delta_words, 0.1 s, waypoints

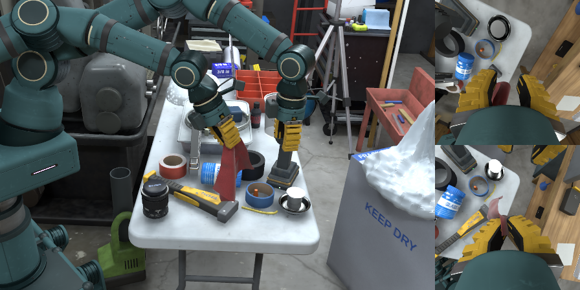R 49 513 898, 49 87 -5, 47 -31 -83, 0. L 187 518 918, 0 100 0, 19 0 -98, 36. Camera 772, 2 51 86, 100 -4 0

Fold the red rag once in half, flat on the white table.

R away 1 L left 1 up 1 close 1
